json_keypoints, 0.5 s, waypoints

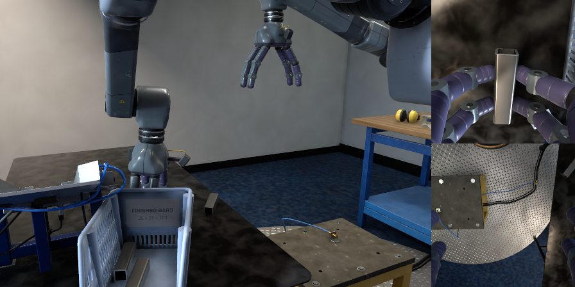R 563 90 1142, 0 0 -100, 0 100 0, 151, tips 22 -87 176, 22 87 176, -22 87 176, -22 -87 176. L 415 536 849, 5 8 -100, -86 51 0, 19, tips 22 21 175, 22 -17 174, -22 -18 175, -22 20 175. Camera -373 718 1210, 88 -41 -23, -42 -91 0
{"right": {"points": [563.5, 90.5, 1261.5, 563.3, 4.6, 1141.6, 563.5, 175.9, 1141.4], "thumb": [22.1, -87.4, 176.0], "index": [22.1, 87.2, 176.1], "middle": [-22.1, 87.2, 176.1], "ring": [-22.1, -87.2, 176.1]}, "left": {"points": [410.0, 526.6, 969.0, 398.7, 545.9, 849.5, 432.1, 526.3, 849.5], "thumb": [22.1, 21.1, 174.7], "index": [22.1, -16.8, 174.3], "middle": [-22.1, -18.3, 174.7], "ring": [-22.1, 19.6, 174.9]}}

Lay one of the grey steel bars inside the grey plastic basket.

{"right": {"points": [562.8, 89.6, 1261.8, 562.8, 3.9, 1141.9, 562.9, 175.2, 1141.8]}, "left": {"points": [386.0, 512.7, 1074.9, 381.0, 528.2, 955.4, 401.6, 516.1, 955.4], "thumb": [22.1, -3.9, 163.1], "index": [22.1, 17.9, 156.9], "middle": [-22.1, 18.6, 155.9], "ring": [-22.1, -18.1, 155.9]}}
